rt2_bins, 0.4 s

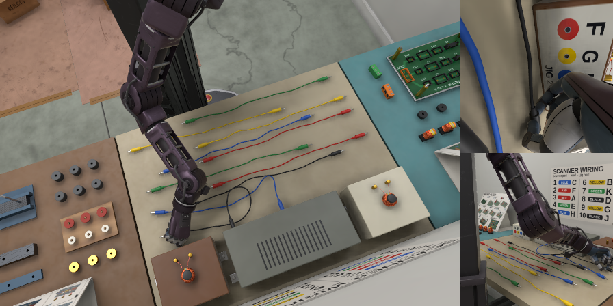R 60 -592 3, -60 -35 -72, 47 -88 3, 2, tips 14 28 90, 16 48 92, 6 37 56, -8 33 51, -18 33 45. Base. Camera 299 -653 965, -12 34 -93, 98 21 -5

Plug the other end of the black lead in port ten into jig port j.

0 126 131 146 128 128 137 255 128 126 128 128 131 129 128 129 127 127 129 127 128 129 127 128 128 128
